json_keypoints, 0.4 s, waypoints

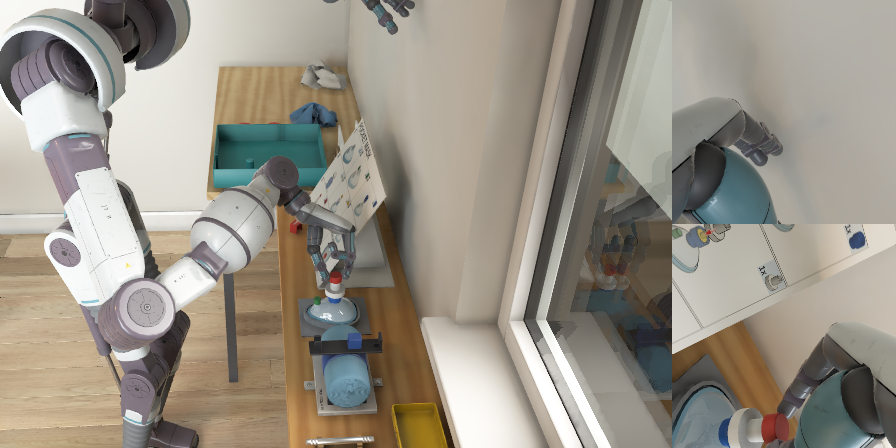R 556 -102 128, 23 -48 -85, 92 39 3, 12, tips 21 34 153, 23 79 155, 9 55 85. L 624 168 637, 82 -6 -57, -11 -99 -4, 119, tips 21 13 152, 30 -130 154, 6 -130 154. Camera 773 -1442 1131, -14 83 -54, 98 19 4
{"right": {"points": [528.2, -43.9, 229.9, 541.2, -107.8, 127.9, 570.9, -95.3, 129.0], "thumb": [20.8, 34.4, 153.3], "index": [23.1, 79.3, 155.2], "middle": [8.9, 54.7, 84.6]}, "left": {"points": [525.4, 175.8, 705.3, 616.4, 99.1, 634.1, 631.3, 237.2, 640.2], "thumb": [21.4, 13.5, 151.9], "index": [29.9, -129.6, 153.6], "middle": [5.8, -130.1, 154.5]}}

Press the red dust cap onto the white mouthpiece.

{"right": {"points": [527.1, -44.1, 222.1, 545.8, -105.6, 120.2, 564.2, -97.8, 120.9], "thumb": [21.5, 38.9, 152.4], "index": [23.6, 74.3, 154.1], "middle": [8.8, 54.8, 84.8]}, "left": {"points": [525.4, 175.7, 705.3, 616.3, 99.1, 634.0, 631.3, 237.1, 640.1]}}
